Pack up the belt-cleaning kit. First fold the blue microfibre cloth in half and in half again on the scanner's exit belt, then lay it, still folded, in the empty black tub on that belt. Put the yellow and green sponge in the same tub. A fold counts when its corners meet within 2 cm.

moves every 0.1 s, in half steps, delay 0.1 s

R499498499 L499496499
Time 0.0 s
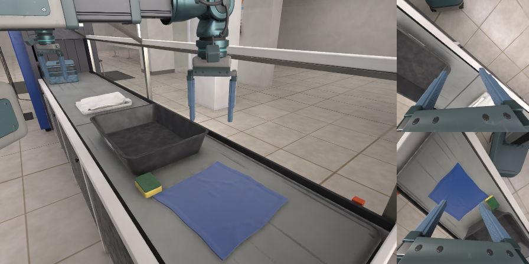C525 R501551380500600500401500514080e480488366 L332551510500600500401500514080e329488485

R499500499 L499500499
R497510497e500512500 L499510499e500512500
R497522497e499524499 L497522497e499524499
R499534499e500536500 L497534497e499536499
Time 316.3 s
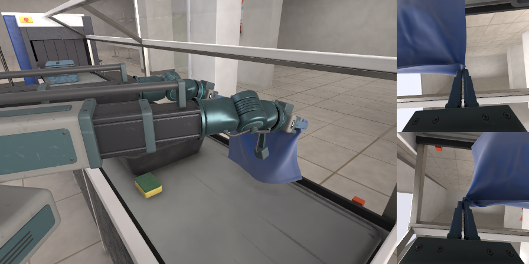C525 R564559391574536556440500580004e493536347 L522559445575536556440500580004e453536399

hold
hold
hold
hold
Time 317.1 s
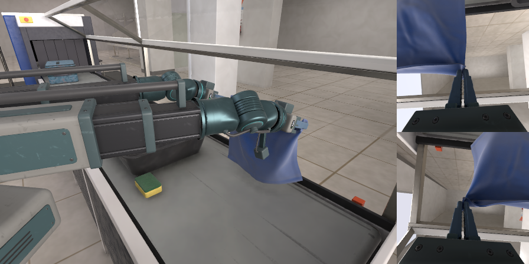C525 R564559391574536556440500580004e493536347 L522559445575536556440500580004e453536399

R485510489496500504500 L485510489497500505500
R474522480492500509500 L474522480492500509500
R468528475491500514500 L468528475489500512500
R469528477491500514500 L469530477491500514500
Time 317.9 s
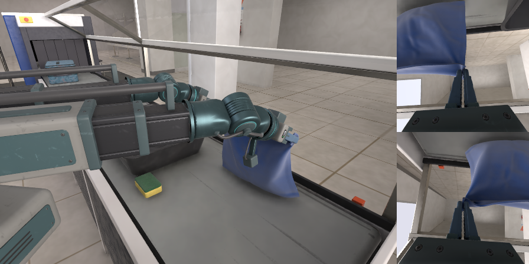C525 R556568385569549553440500580004e488537344 L515568440570549552440500580004e448537395

R497496500
L499496499
hold
hold
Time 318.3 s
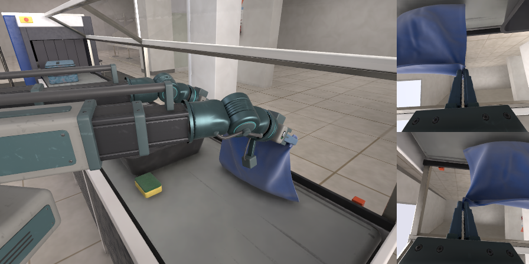C525 R556568385569550553440500580004e488537344 L514568440570550552440500580004e448537395

hold
R497496500
hold
hold
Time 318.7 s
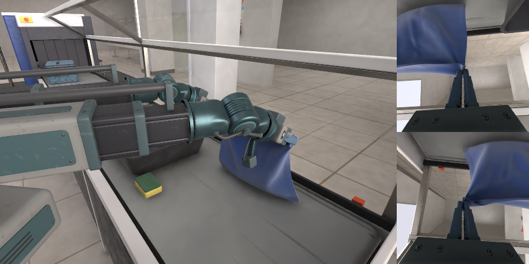C525 R556568385569550553440500580004e488537344 L514568439570550552440500580004e448537395

hold
hold
R497504500e501508501 L497504500e501508499
R497518500e501522501 L497518500e501522499
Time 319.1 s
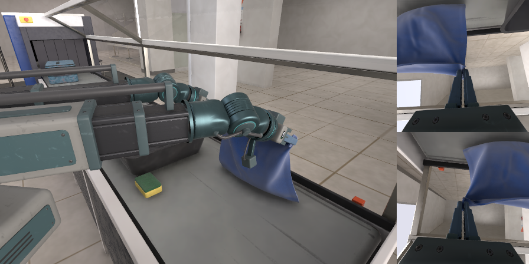C525 R556568385569550553440500580004e488537344 L514568439570550552440500580004e448537395

R499534499e501536501 L497534500e503536500
R499546499e504544502 L499546499e504544502
R499550499e504546502 L499550499e504546502
R499546499e503544503 L497546500e503544500
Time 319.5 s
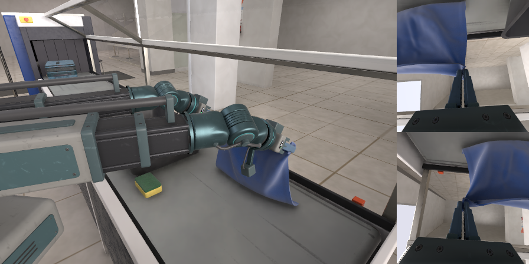C525 R556577385569550552440500580004e488546344 L514577439569550552440500580004e449546395

R499534499e500544500 L497536500e499544499
R497518500e497526500 L497518500e500526497
R497502500
hold
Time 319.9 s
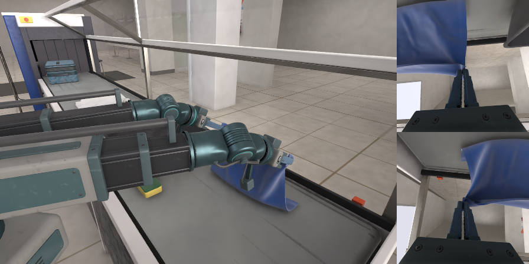C525 R556584385569550553440500580004e488552344 L514584440570550552440500580004e448552395

hold
hold
hold
R477496483 L477496483
R458496468 L458496468
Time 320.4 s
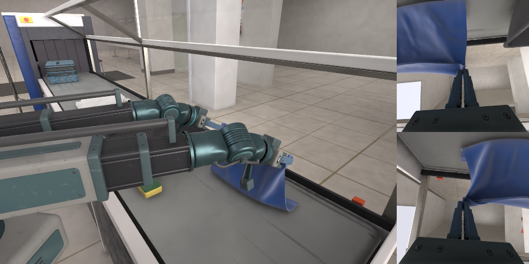C525 R556583385569550553440500580004e488552344 L514583440570550552440500580004e448552395

R446494460 L446494460
R450496461 L450496464
R461496471 L461496471
R473496481 L473496478
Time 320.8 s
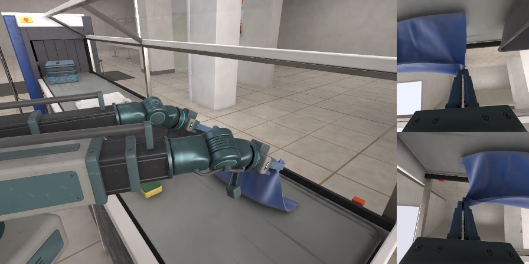C525 R546583377569550553440500580004e478552337 L505583432570549552440500580004e439552388

R486496491 L485498489
hold
hold
hold
